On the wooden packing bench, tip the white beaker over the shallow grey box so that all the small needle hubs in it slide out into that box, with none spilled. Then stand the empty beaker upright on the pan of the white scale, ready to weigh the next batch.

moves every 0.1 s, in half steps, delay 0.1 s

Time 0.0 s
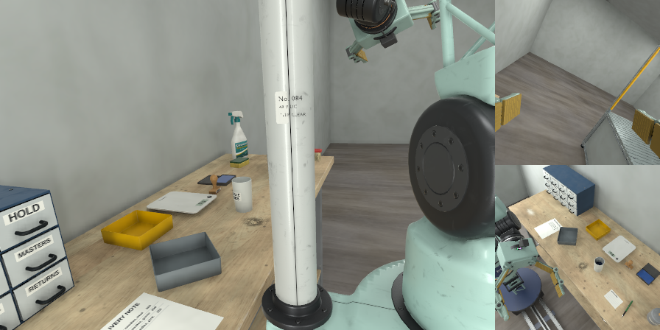C516 R610484498556521580580461455176e565367365

hold
R497502501496502498500
R493504501492502498500
R482510499484504496500
R471514498474508493500
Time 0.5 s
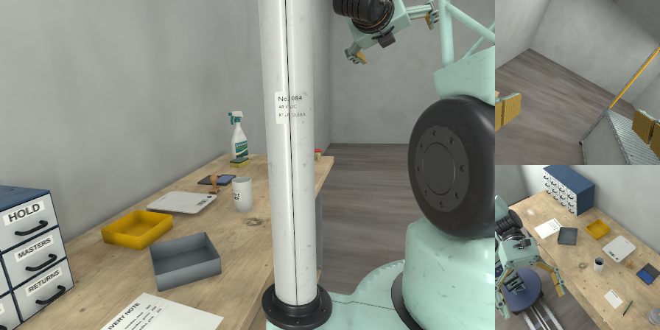C516 R609485498557524579579459455176e565367365

R460522499466508495500
R455526499463506501500
R452530497463502505500
R446534498464496512500
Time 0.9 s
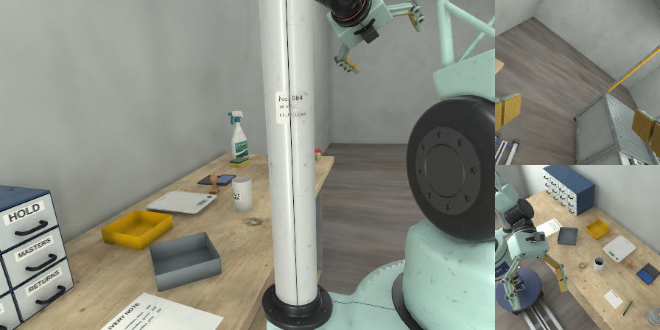C516 R601490497561540568576446463176e561367364

R442538498464492517500
R441542496467488519500
R433548498470482522500
R431552497473478524500
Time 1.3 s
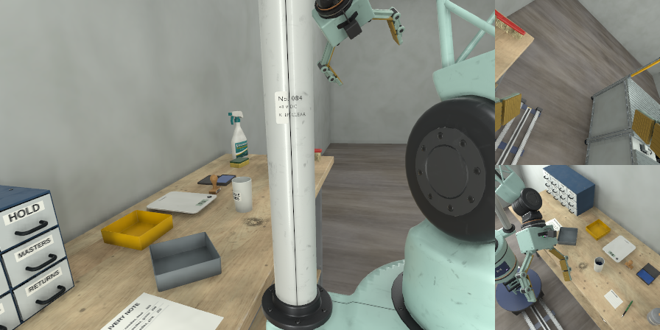C516 R588499496553561559583447481176e560367362

R428554495478474524500
R423560495482470525494
R421566494484470525500
R420570493487468525484
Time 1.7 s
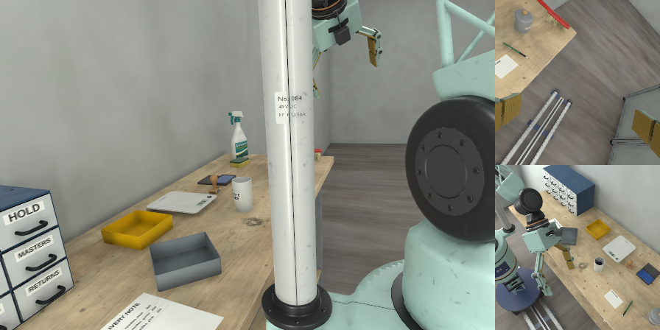C516 R572511496532576557591459504176e560367362

R417576494489468524500
R418576492490470522486
R418578492492470523500
R420582493491470525486
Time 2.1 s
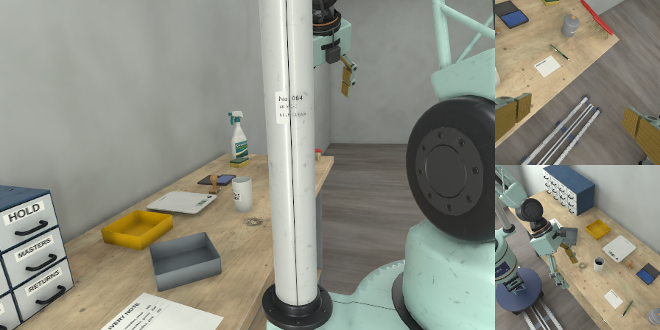C516 R554525495509583555593473526150e560368368

R421584494491472525500
R420588493491474525487
R421590491493474526500
R424588493495476527490
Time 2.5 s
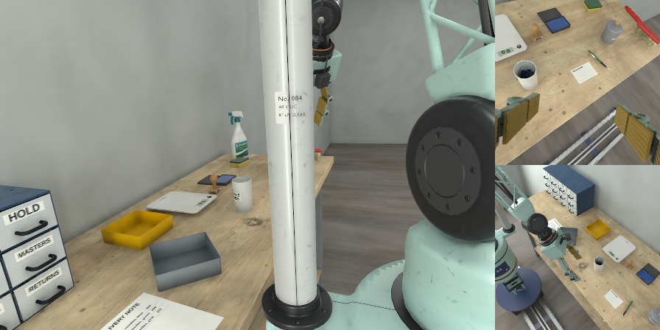C516 R536542495486585550589488544128e558372383

R427584497497478526500
R424586498497478526497
R425584500500478525500
R427584501506480523500
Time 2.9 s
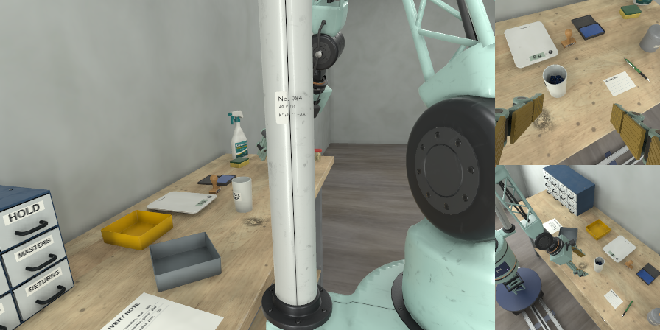C516 R520559495465582545582503557117e556382404

R430580503513484518500
R437574507518486509500
R454556505518490505500
R471538503513494500500
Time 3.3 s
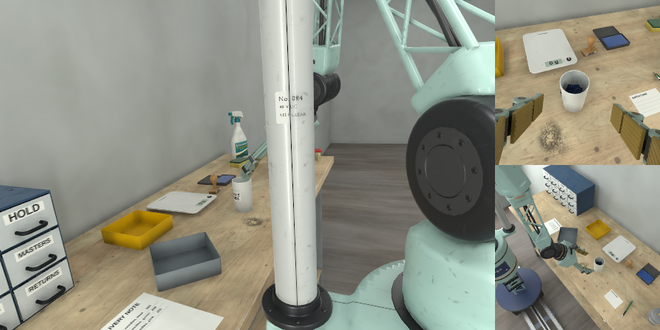C516 R505575497454574548574503567117e550396426

R487518500509498500500
hold
hold
hold
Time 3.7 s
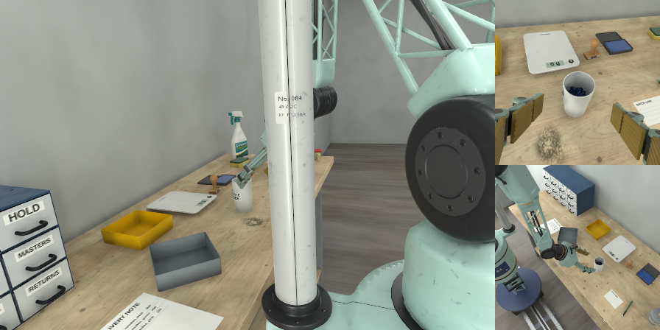C516 R503579497453572552573500568117e546402433

hold
hold
R492514507
R484528517
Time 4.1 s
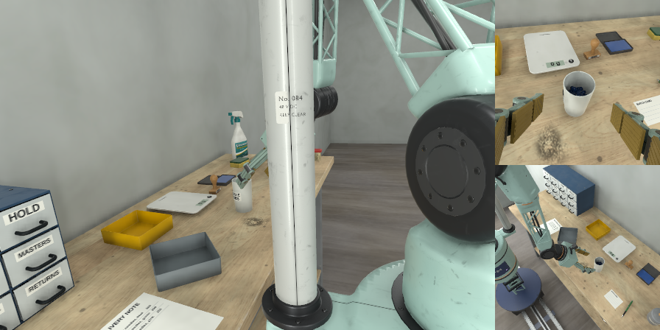C516 R503579497453572551573500568117e547402433

R473546529
R469552533500500500494
R467554532
R470546531500500500486
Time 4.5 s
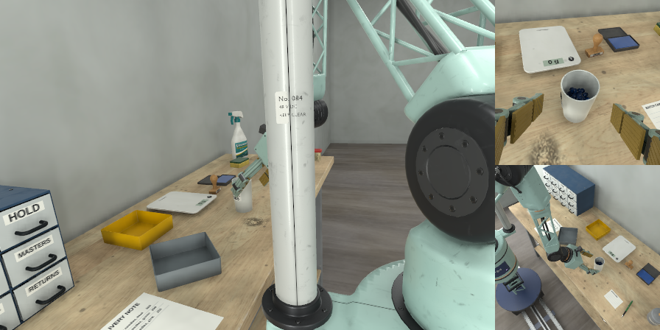C516 R497589503453572551573500568117e542410441

R475536525
R479532523502500501480
R481528519
R483526518
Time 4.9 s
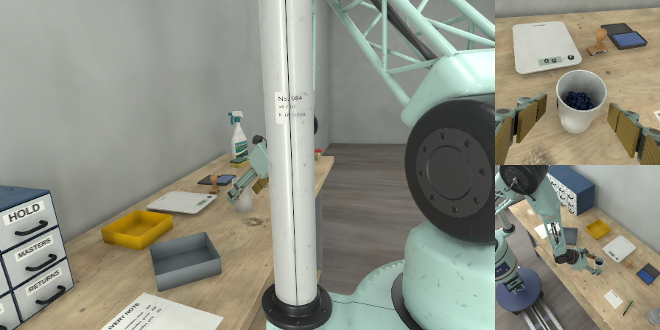C516 R492597509452572550573501568100e537419448

R486520513
R492514511
R495506504
hold
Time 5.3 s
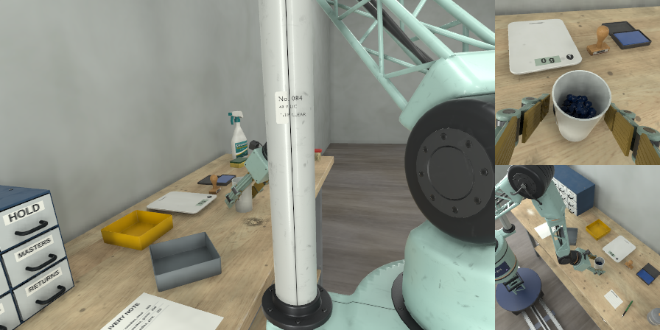C516 R489601512452572551573500568097e534424452

R501500498501500498460
R500500500501500498460
R500500500500500500460
R500500500
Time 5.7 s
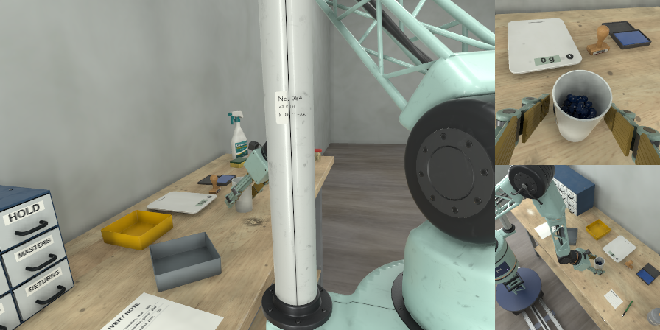C516 R489601512453572551573500568093e534424452

R500500500500500500460
R500500500500500500460
R500500500500500500460
R500500500500500500490
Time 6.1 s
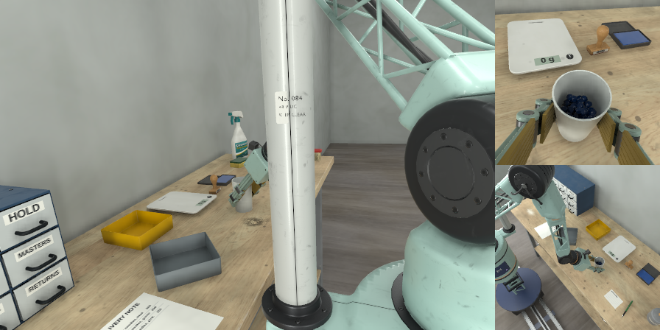C516 R489601512452572551573500568062e534424452

R498500499500500500490
R500500500500500500490
hold
hold
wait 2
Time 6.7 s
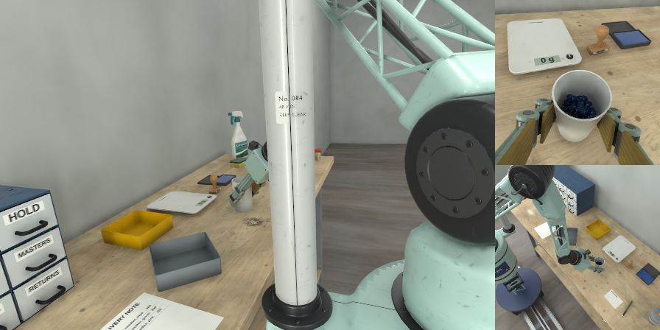C516 R489601512452572551573500568061e534424452

R498490499
R497478496
R494456486498494499500
R490440472497486501500
R484436453495476504500
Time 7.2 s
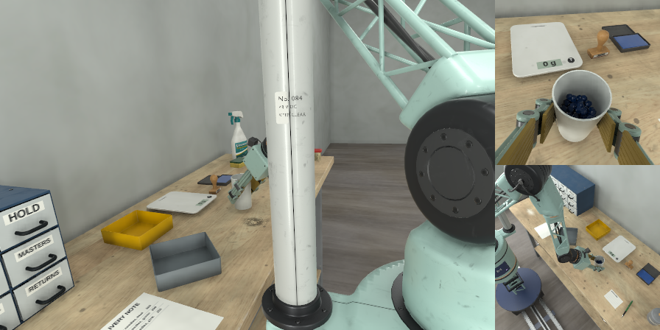C516 R488596510452572550572500569061e534419448

R477444438494466508500
R470456420489464508500
R466466407485464510500
R464474399483468511500
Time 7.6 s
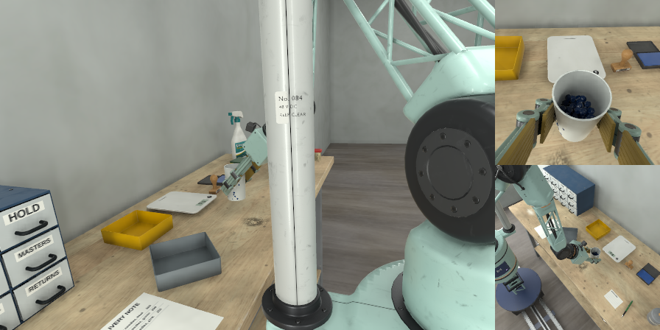C516 R483584498442572537557504582061e539409439

R462482398481474510500
R460488397479478509500
R460492397480480507500
R461494395480482507500
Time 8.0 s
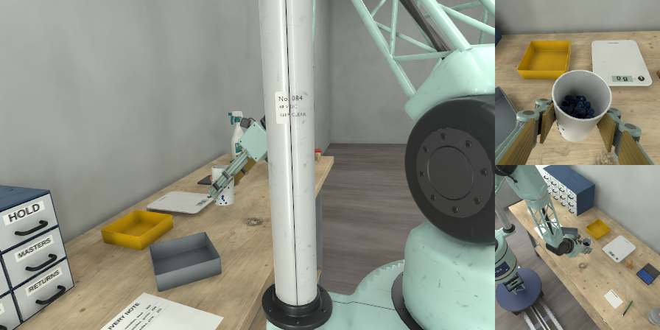C516 R475580476433572518542516589061e539404434

R461498395478484507500
R461502395477486506500
R461502395477488506500
R461504395475492505500
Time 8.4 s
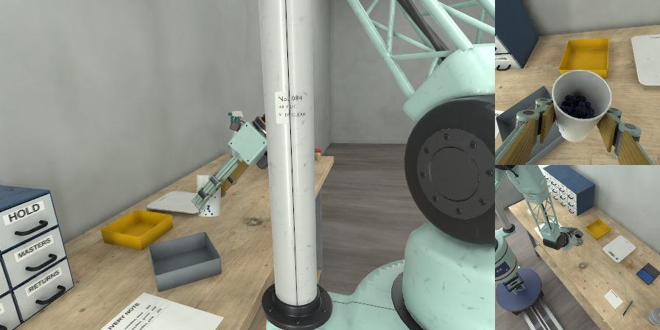C516 R467579454429571502532530590061e533404432

R461506395475494505500
R462508398473494504500
R462510398471494503500
R461512395468496501500
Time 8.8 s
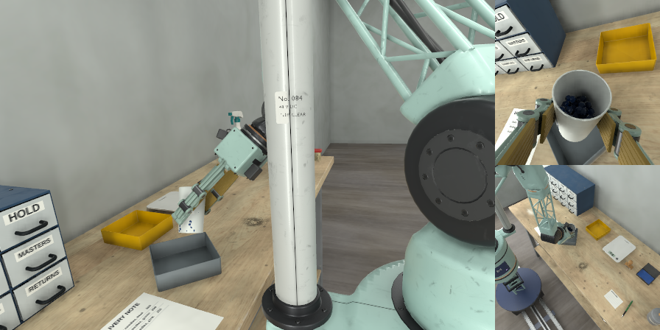C516 R459580432428568488528545585061e524405430

R462514398466500500500
R465516404464502499500
R471516414467502498500
R477514438473502499500
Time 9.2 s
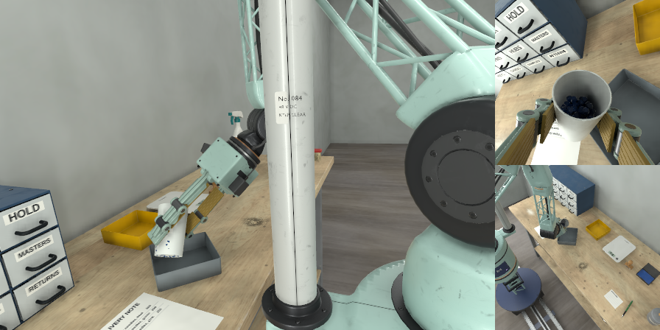C516 R451583410428564473530563572061e512411431

R486508463482502499500
R495504484488500501500
hold
hold
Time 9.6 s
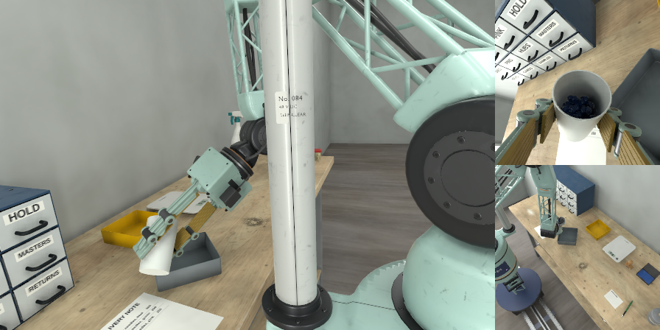C516 R447585401428561466531572562061e506416433

hold
hold
hold
hold
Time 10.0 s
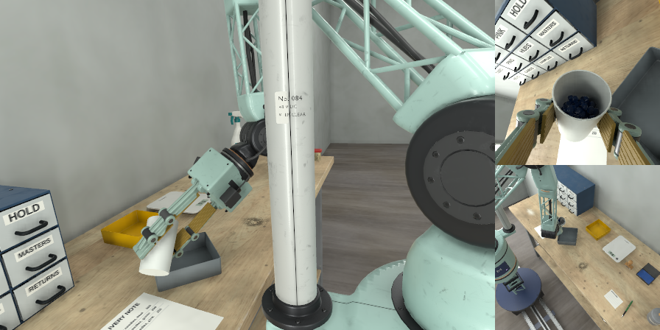C516 R447585401428560465531572562061e506416434

R500500500496500500500
R503502499489500499500
R503502499478502495500
R502504496470504493500
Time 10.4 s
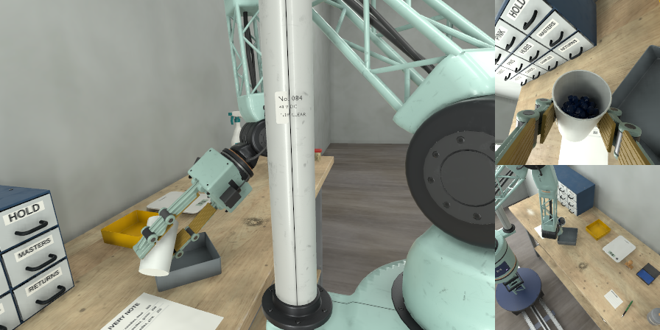C516 R447585401429560463531574559061e506417435

R499506497465506493500
R498504499465510493500
R496502503467514494500
R494502503468518492500
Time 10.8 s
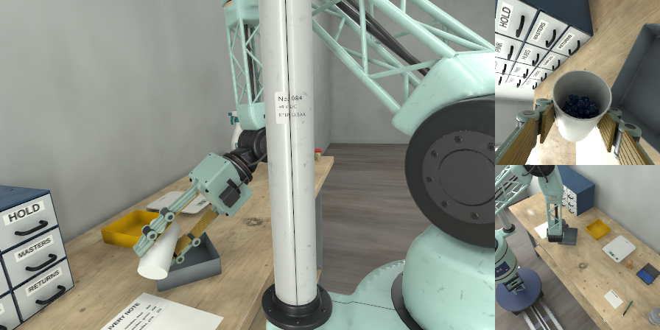C516 R447586401430554453539584538061e506423440

R493502505468518492500
R493498505469518495500
R494498506471516496500
R494500506472514494500
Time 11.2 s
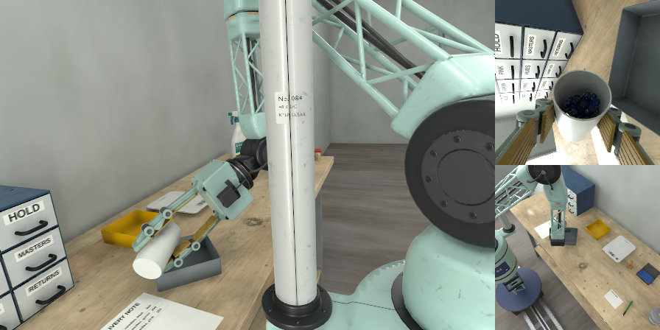C516 R446586402427546450547587512061e507429446

R496500507473512495500
R497500505477510497500
R497500505479508498500
R497500505481508497500
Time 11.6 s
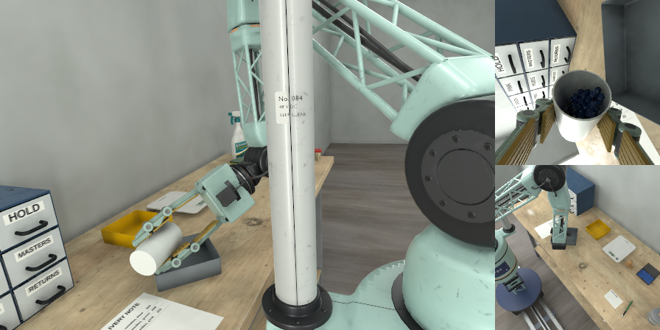C516 R445586403424539448551586490061e507435451

R499500506480508496500
R499502506480508496500
R498502508480506496500
R498500508481506497500
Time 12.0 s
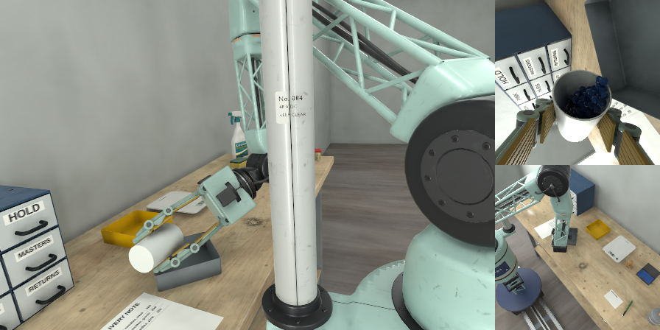C516 R444586404422534447553581474061e507440455

R498500508480508499500
R498502508479508498500
R500500509479506498500
R501500507480504496500
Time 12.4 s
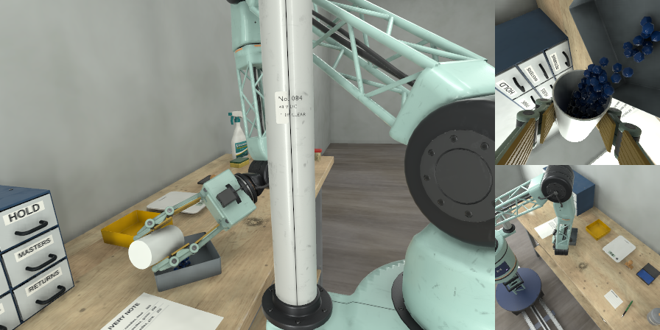C516 R444587406420528446553575460061e508445458

R500498509478506495500
R500494509477506497500
R501490510472506496500
R502486513468506496500
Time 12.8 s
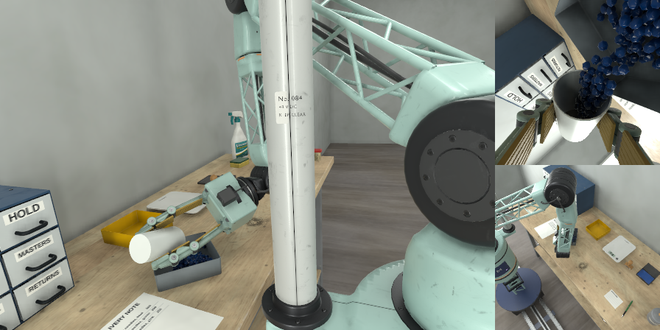C516 R444586408419522445554565446061e509450462

R501482514466506495500
R501478514468504496500
R501482510474502497500
R501488507484502500500
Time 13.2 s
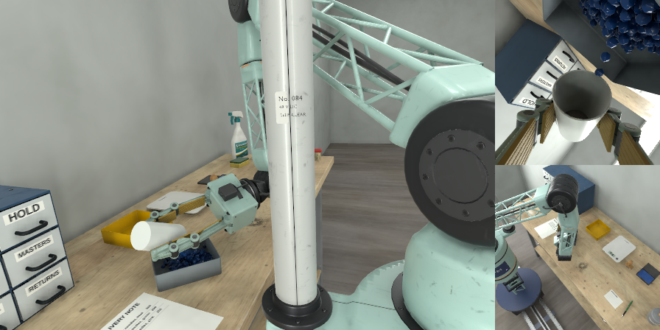C516 R444582411418512444554548431061e511454465

R501496503492502502500
hold
hold
hold
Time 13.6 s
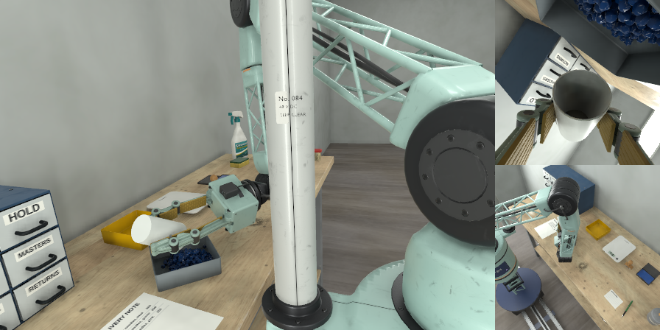C516 R445581411417507444553542427061e511457466

R499494502504500500500
R499490506512500502500
R499482511522500505500
R497476519529500509500
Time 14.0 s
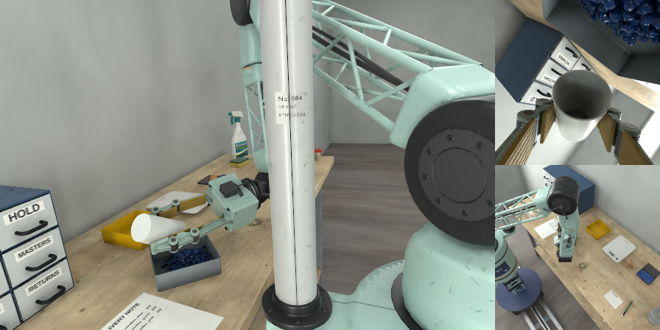C516 R444580412417509445553546428061e512454465

R495472527533500511500
R495474531533502511500
R495476538535502510500
R494478545535502510500
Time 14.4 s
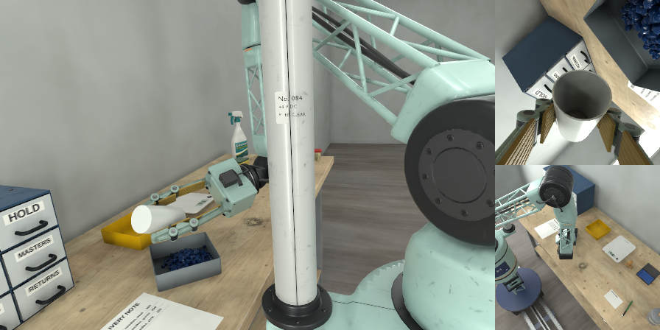C516 R444574417416515447549565441061e515443460

R492480548535502510500
R489482553535504510500
R489484558536504508500
R489484562537504506500
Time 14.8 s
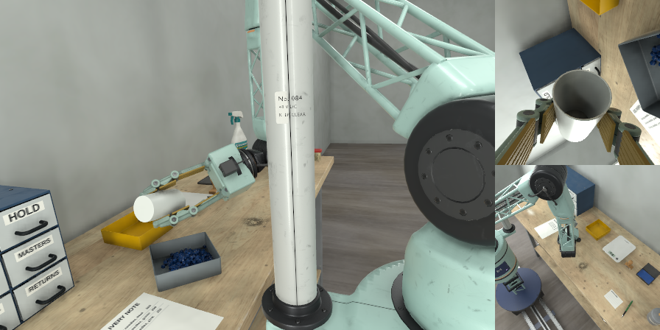C516 R442570427415522453543581461061e519434455

R490486565537504506500
R490488569536504506500
R488492573537506504500
R487494575537504504500
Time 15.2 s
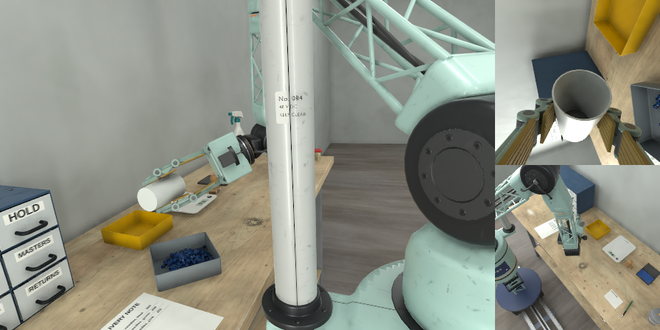C516 R440567442413530461538591484061e522427451

R489494576539506503500
R489496580538506502500
R487498579538506500500
R487502584539506498500
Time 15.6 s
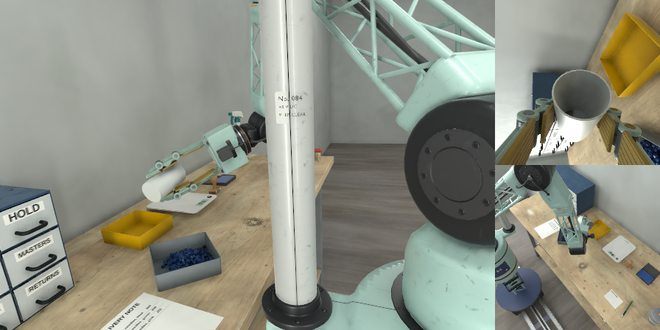C516 R437566458411536471535593509061e524423448

R487504584538508498500
R488504582539508496500
R486506581540508494500
R488508582539508491500
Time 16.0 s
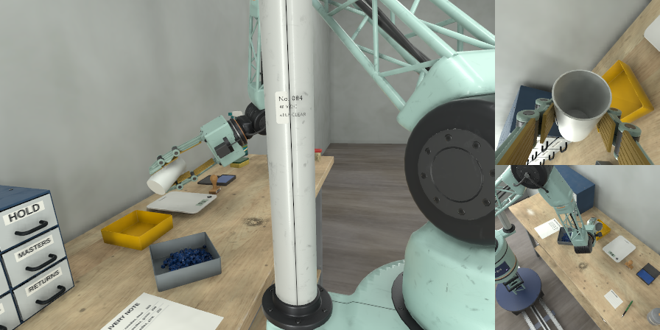C516 R435567476411543484536587534061e525421447

R488510582537508490500
R487512579538508489500
R488514577538510489500
R489516576537510486500
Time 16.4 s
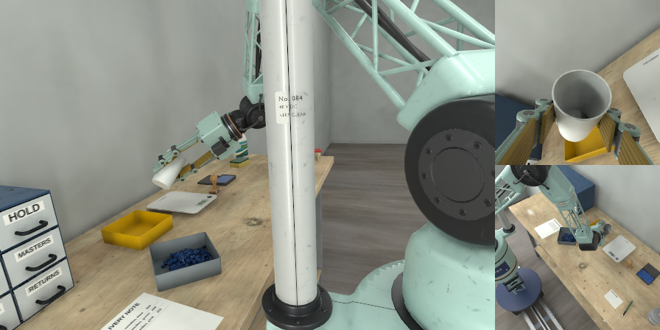C516 R432569493414551499542573555061e523420445

R490520574536510483500
R489520571535510480500
R489522567534510480500
R489524562533510477500
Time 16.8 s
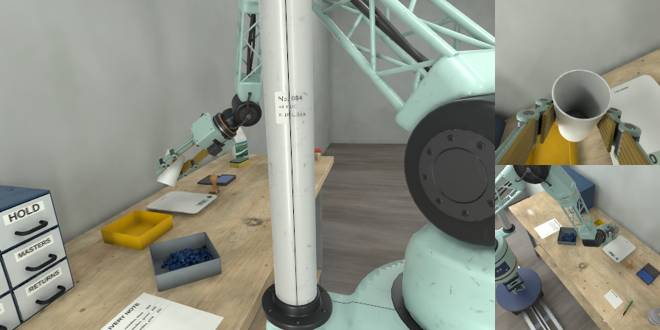C516 R430572509420558516551552569061e519420444

R491526559532510474500
R492528553529512472500
R492530548527512471500
R492534544525512470500
